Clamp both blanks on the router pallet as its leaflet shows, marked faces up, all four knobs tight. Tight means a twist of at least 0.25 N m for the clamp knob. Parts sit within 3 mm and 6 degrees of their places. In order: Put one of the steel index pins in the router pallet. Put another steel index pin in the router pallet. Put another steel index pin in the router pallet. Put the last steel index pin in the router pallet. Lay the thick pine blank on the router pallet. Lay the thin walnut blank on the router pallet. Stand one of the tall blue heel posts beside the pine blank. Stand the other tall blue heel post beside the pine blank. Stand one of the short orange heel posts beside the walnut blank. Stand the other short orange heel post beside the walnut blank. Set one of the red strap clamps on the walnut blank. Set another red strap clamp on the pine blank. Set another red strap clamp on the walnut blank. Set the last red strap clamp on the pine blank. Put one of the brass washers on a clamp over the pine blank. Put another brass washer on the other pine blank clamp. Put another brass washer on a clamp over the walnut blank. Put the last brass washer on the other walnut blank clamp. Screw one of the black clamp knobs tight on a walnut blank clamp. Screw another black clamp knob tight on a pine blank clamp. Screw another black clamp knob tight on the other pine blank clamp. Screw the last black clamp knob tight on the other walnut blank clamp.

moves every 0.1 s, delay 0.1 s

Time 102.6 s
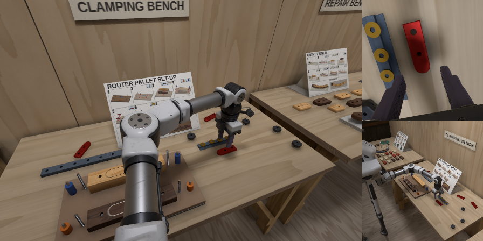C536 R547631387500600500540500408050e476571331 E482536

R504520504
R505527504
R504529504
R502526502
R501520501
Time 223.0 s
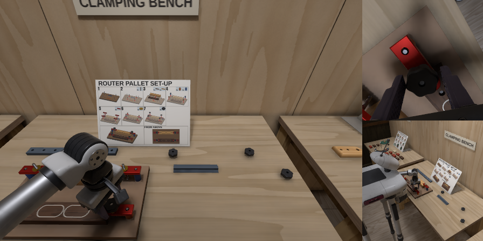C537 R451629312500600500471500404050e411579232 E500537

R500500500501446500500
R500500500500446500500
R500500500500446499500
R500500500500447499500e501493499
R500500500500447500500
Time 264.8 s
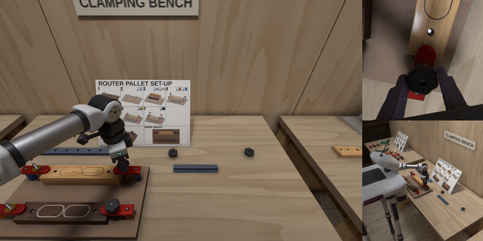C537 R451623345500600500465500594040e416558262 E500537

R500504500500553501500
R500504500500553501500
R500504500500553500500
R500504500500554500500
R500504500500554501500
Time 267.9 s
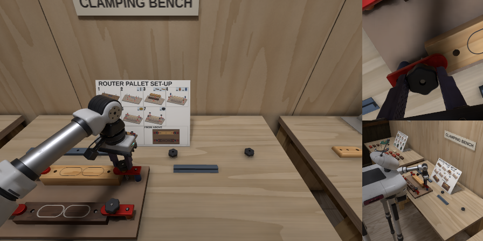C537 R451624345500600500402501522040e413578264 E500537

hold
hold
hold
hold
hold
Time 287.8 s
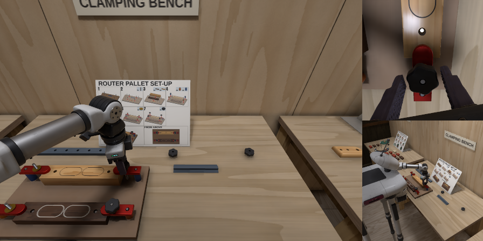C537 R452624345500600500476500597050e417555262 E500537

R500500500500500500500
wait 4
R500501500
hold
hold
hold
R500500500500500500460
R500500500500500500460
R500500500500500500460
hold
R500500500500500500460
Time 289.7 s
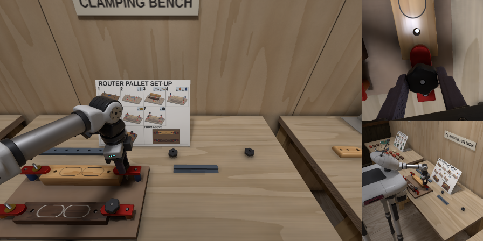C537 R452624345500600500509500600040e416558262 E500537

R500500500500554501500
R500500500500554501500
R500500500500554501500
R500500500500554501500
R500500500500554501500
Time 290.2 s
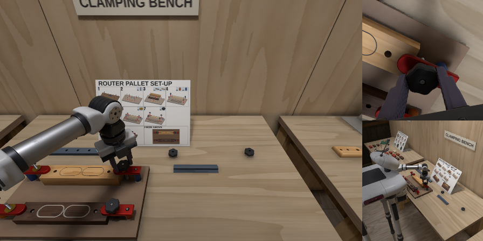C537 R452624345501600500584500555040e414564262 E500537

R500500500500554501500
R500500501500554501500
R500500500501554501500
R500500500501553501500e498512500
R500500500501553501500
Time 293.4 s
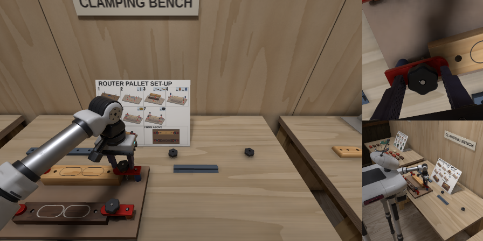C537 R452624345500600500400500496050e413580264 E500537

R500500500500446499500
R500500500500446499500
R500500500500446500500e500496499
R500500500500447500500
R500500500500447499500
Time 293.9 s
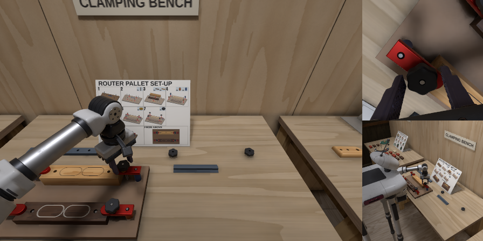C537 R451624345500600500450500414050e413577263 E500537

R500500500500446499500
R500500500500446500500
R500500500500447500500
R500500500500447499500
R500499500500446499500
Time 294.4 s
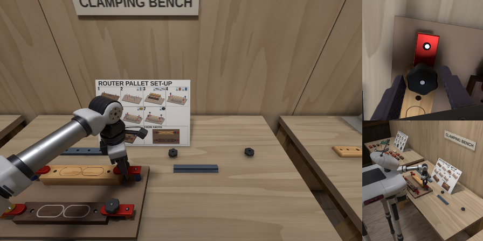C537 R451624345500600500554500416050e413572263 E500537

R500500500500446500500e501493500
R500500500500446500500
R500500500500447500500
R500500500500447499500
R500500500501446499500
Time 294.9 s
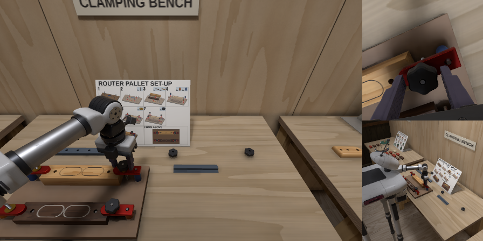C537 R451624345500600500600500491050e413568262 E500537

R500500500500446500500
R500500500500446500500e502491500
R500499501500447500500
R500500500500447499500
R500500500500446499500
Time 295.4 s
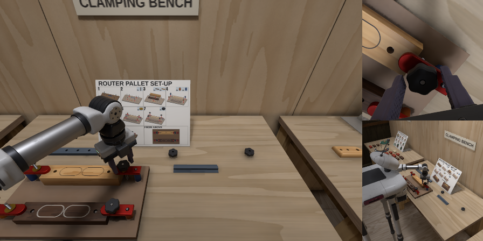C537 R451624345500600500561500579050e415563262 E500537

R500500500500446500500
R500500500500447500500
R500500500500459500500
R500499500500480500500
hold
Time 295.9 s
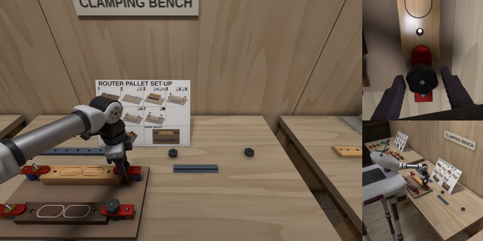C537 R451624345500600500477500597050e417555262 E500537

R500500500500499500500
hold
hold
R500500500500501500460
R500500500500501500460
R500500500500500500460
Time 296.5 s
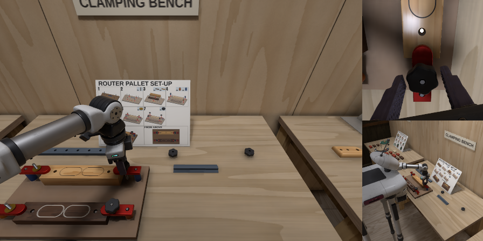C537 R451624345500600500477500597050e417555262 E500537

hold
R500500500500500500460
R500500500500500500490
R500500500500511500490
R500500500500532500490e496512500
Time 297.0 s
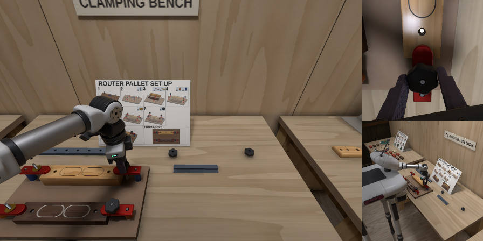C537 R451624345500600500477500597040e417555262 E500537

R500500500500546500500
R500500500500550500500
R500500500500551500500
R500500500500551500500
R500500500500551501500
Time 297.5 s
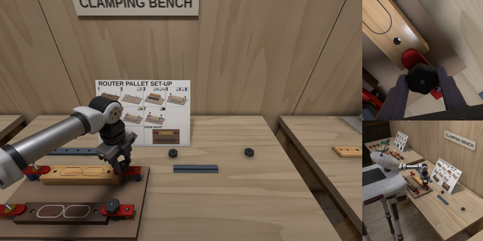C537 R451624345501600500552500585040e415562262 E500537

R500500500500551501500
R500500500500551501500
R500500500500551501500e498513502
R500500500500551501500
R500500500501551501500
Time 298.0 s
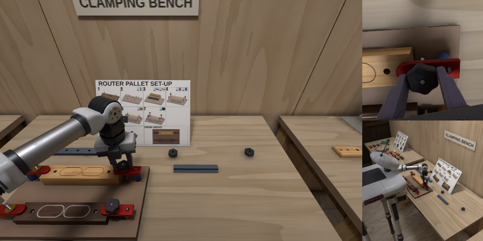C537 R452624345501600500600499507040e414568262 E500537

R500500500501551501500
R500500500501551501500
R500500500501551501500
R500500500501551501500
R500500500501551501500
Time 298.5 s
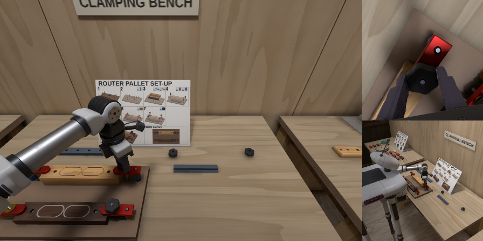C537 R452624345501600499555499417040e413573263 E500537

R500500500501551501500
R500500500501551501500
R500500500501550501500
R500500500501550501500
R500500500501551500500
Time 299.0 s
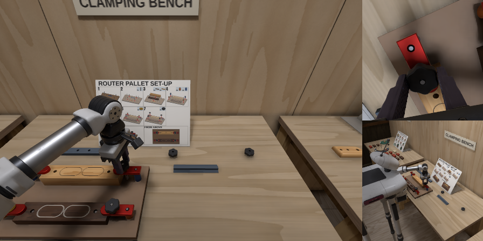C537 R451624345500600499473499404040e413575264 E500537

R500500500501549500500
R500500500501545500500e499510499
R500500500501538500500
R500500500501532500500
R500500500500526499500
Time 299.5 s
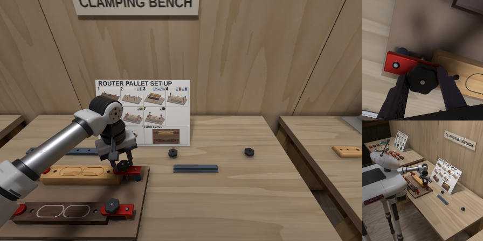C537 R451624345500600500410500455040e413579264 E500537

R500500500500520500500
R500500500500515500500
R500500499500512500500
R500500499500508500500
hold
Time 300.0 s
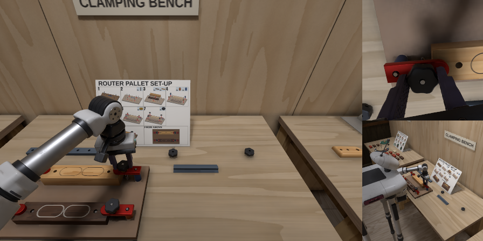C537 R451624345500600500401500487039e413580264 E500537

hold
R500500500500502500521
hold
hold
hold
hold
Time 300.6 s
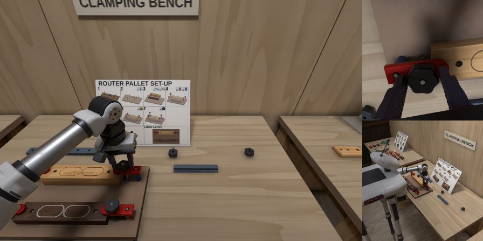C537 R452624345500600500400500490053e413580264 E500537

hold
hold
hold
R500489500
R503478501e502479502
R518476505500498500500e505469509
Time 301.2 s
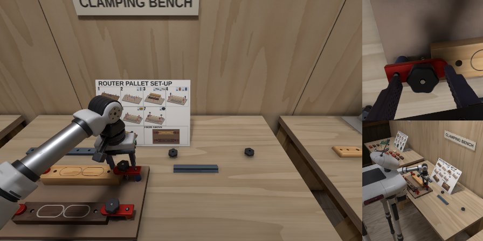C537 R452623345500600500400500491060e413579264 E500537

R534482510500494500500e509474522
R546492514500485500500e512484532
R550501515500476499500e514490535
R549505515500470499500
R546506514500467499500
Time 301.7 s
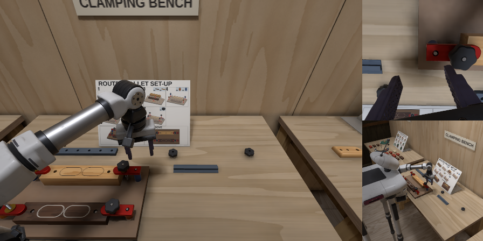C537 R470616350500600500405500470060e418567276 E500537

R545506514500466499500
R545506514500466499500
R546506514500465500500
R546506513500465500500e525498534
R545506513501465499500e527501533
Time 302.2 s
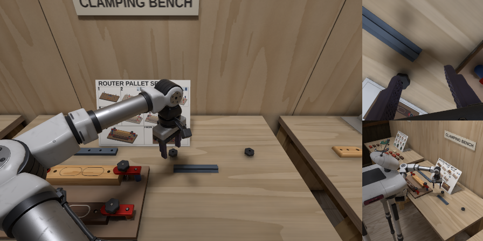C537 R497619359500600500446499416060e432562299 E500537

R545506513501466499500e528498530
R545506514500466499500e531498530
R546506514500465499500
R545506514500465499500
R545505513500466500500
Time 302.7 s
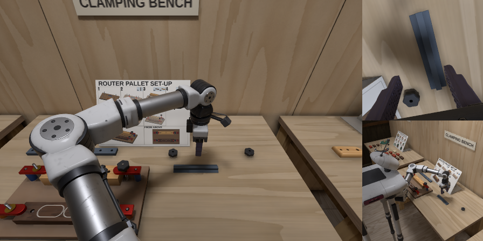C537 R519622365500600500502500400060e445562313 E500537

R545505513500466500500
R545506513501465500500
R545506514501465499500
R546506514501466499500
R546506514500466499500
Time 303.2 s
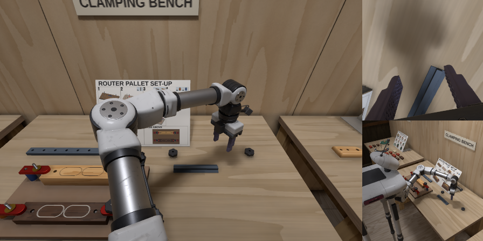C537 R544625373500600500562500422060e467560325 E500537

R546506513500467499500
R547506514500472500500
R546506514501478500500
R537505511501487500500
R525504507500495500500
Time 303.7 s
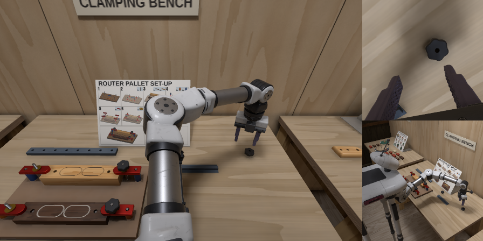C537 R569629380500600500594500466060e492563332 E500537

R513502504
R504500502501500499500
hold
hold
R499510497
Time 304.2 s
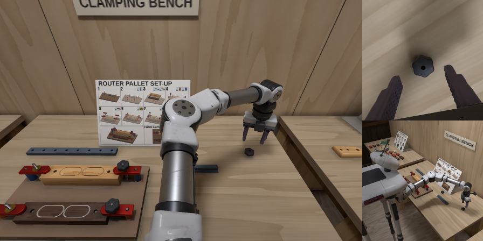C537 R576630383500600500596500471060e499565333 E500537

R499521495
R498528496
R498528497500501501500
R499525498
R500520499
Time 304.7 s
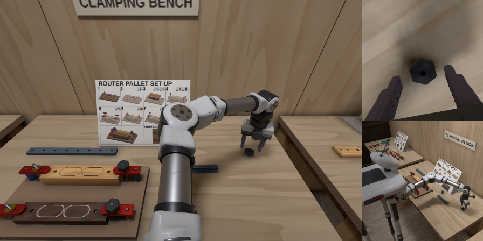C537 R575640381500600500595500470060e498569334 E500537

R500511500
R500504500
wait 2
R500500500500500500460
R500499500500500500460
R500499500500500500460
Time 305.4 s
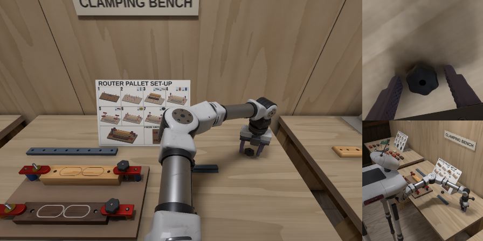C537 R575646380500600500595500470060e498572334 E500537

R500500500
hold
R500500500500500500460
R500500500500500500490
R500500500500500500490
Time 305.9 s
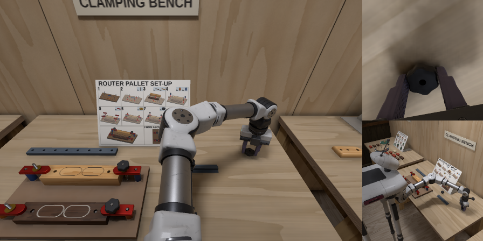C537 R575646380500600500595500470040e498572334 E500537

R500500500500500500490
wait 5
R500492500
R500482500
R499471500
R498465500
R492463498
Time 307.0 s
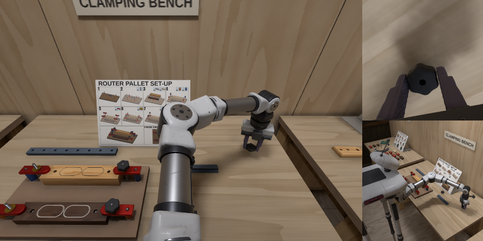C537 R575637380500600500595500470040e498568334 E500537

R486467497
R484476497
R486486498
R492494499
hold
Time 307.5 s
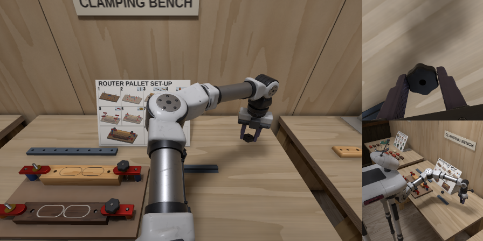C537 R568624379500600500595500470040e491560331 E500537

hold
hold
R491495498
R479490496500498500500
R466488495500494499500
R456489493499490500500
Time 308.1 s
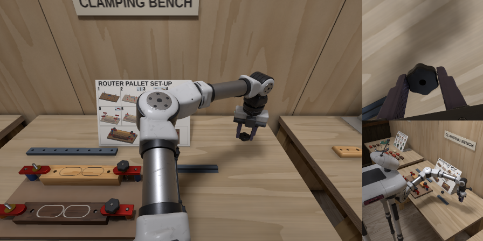C537 R562621378500600500596500472040e487558330 E500537

R450491492499484500500
R448494492499478500500e455496483
R447497492500474500500e454503482
R447499492500471500500e457500479
R447499491499469500500
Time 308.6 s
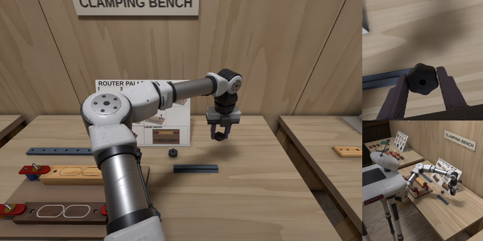C537 R535617374501600501600499509040e463555321 E500537

R447499491499469500500e462500475
R447499491499469500500e462507475
R447499492499469500500e466503473
R447498492500469501500e470496470
R447498491500470501500e473494469
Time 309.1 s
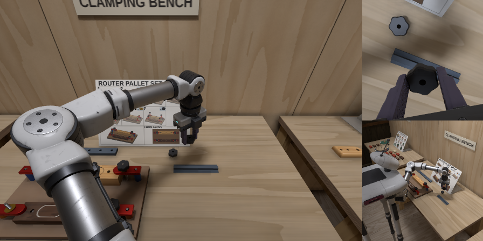C537 R506617369501600500577499563040e442555307 E500537

R447499491499470500500e473502470
R447499492499469500500e474508471
R447499492500469500500e477506470
R448499491500469500500
R448499491500469500500
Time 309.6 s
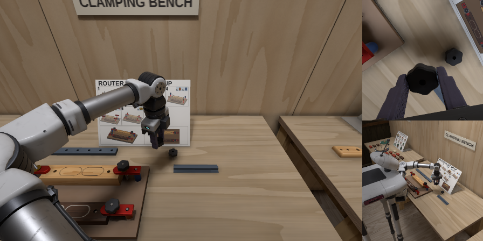C537 R477616364501600500530500595040e428556290 E500537

R447499492500470500500
R447499492500470500500
R447498491499469500500
R447498491499469500500
R447499491500469501500
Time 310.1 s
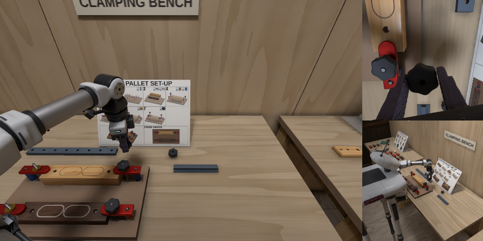C537 R446615359501600500466501594040e420553272 E500537

R447499491500469501500
R447498492500470500500
R447498492500470500500e495503486
R448499491500469500500
R448499491500469500500
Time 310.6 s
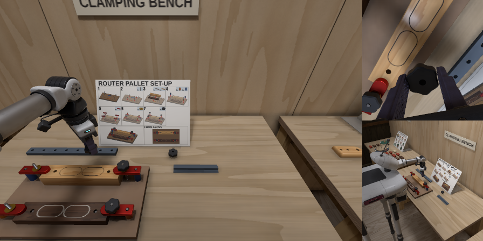C537 R420615355501600500424501565040e418553265 E500537

R447499491500470501500
R447498492500473501500
R448498492500477500500
R449499492500483500500
R452500492500488501500
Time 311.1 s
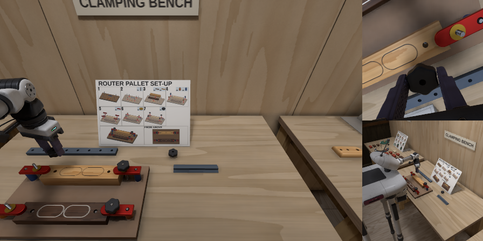C537 R388614350501600500402501517040e417555264 E500537

R462499493500494501500
R474499496500498501500
R487500498
hold
hold
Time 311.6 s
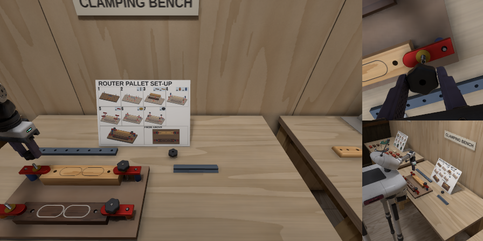C537 R376614348500600500401500511040e417557267 E500537

hold
R497504495
R494509491
R496510493
R500509499
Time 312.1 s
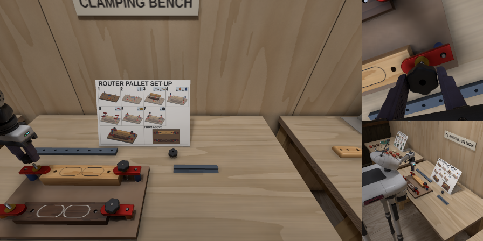C537 R375616345500600500401500511040e417558265 E500537

R502508501
R502509501
R500509500
R500511501
R500511501
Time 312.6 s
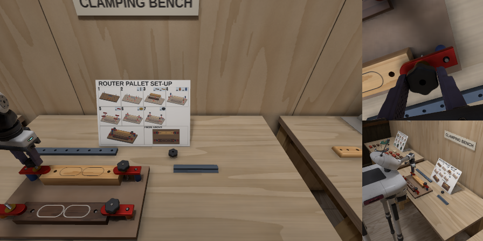C537 R375621346500600500401500511040e416560264 E500537

R500510500
hold
hold
R500503501500522500500
R500503501500544500500
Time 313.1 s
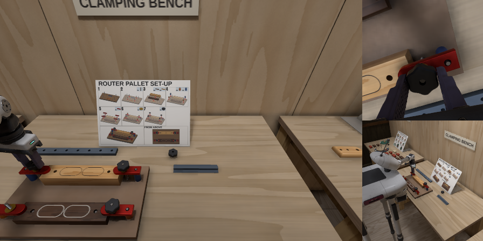C537 R375624346500600500401500515040e415561265 E500537

R500503501500552500500
R500503501500553500500
R500503501500553501500
R500503501500553501500
R500503501500554500500
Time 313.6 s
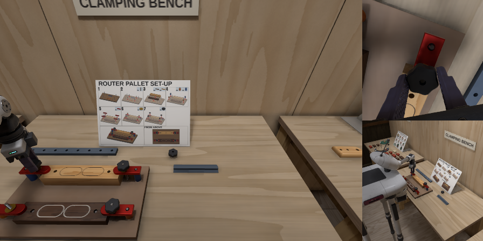C537 R375624346500600500456500590040e415564264 E500537

R500503501500554500500
R500503501500553501500
R500503501500553501500
R500503501500554500500
R500503500500554500500
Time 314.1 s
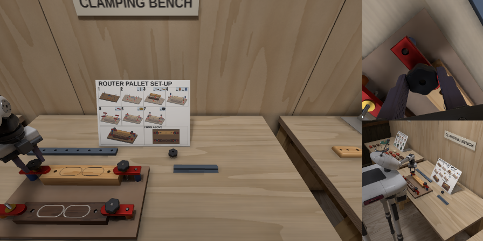C537 R375624346500600500551500586040e414566264 E500537

R500503500500553501500
R500503501500553501500
R500503501500554501500
R500503501500554501500
R500503500500553501500
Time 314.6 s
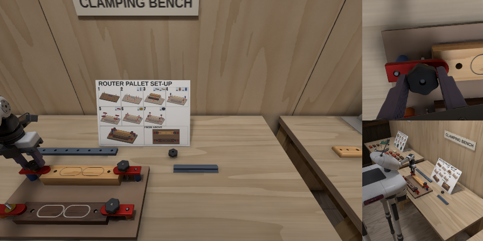C537 R375624346501600500600499505040e414568264 E500537

R500503500500553501500
R500503500500554501500
R500502501500554501500
R500502501500553501500
R500502500500553501500
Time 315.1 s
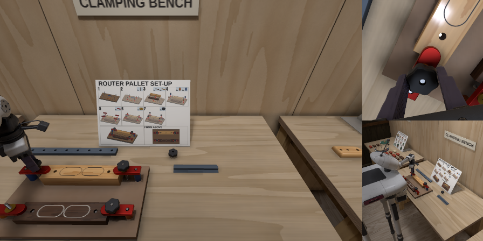C537 R375624346501600500559499419040e413570264 E500537

R500502500500553501500
R500502500500554501500
R500502500501554501500
R500502500501553501500
R500502500500553500500
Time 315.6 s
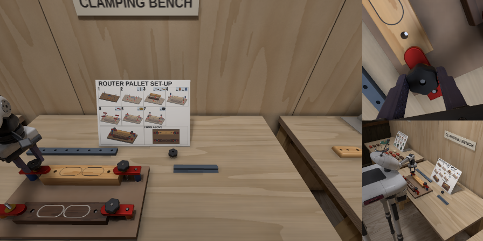C537 R375624346500600500465500406040e413571264 E500537

R500502500500550500500
R501502500500532500500
R500502500500512500500
hold
hold
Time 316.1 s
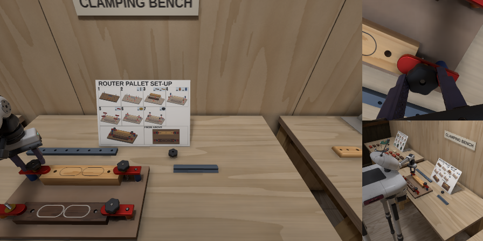C537 R375624346500600500420500441040e413572264 E500537

R500502500500500500514
R500502500500500500510
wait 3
R500501500
R500500500500496500500
R500500500500478500500
